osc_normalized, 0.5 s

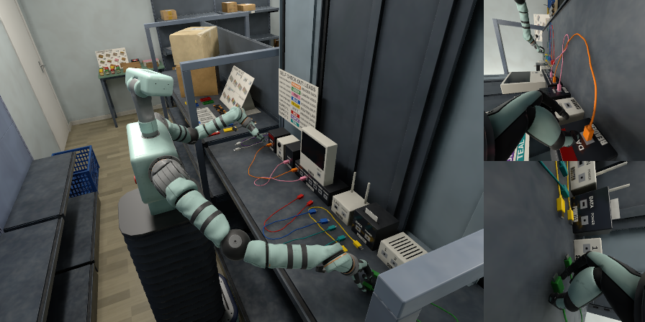R 528 -660 12, 23 -48 -85, 90 43 0, 17, tips 13 19 104, 13 60 105, 6 37 62. L 584 268 89, 66 0 -75, 0 100 0, 14, tips 14 -20 104, 13 -58 106, 6 -36 62. Base. Camera -10 -1087 882, 27 80 -53, 93 -36 -7

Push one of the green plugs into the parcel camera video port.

[0.002, 0.002, -0.005, 0.000, 0.000, 0.000, 0.77, -0.001, 0.028, 0.000, -0.001, -0.041, 0.000, 0.000, 0.000, 0.000, 0.000, 0.000, 0.000, 0.000, 0.000, 0.000, 0.64, 0.000, 0.000, 0.000, 0.000, 0.000, 0.000, 0.000, 0.000, 0.000, 0.000, 0.000, 0.000]
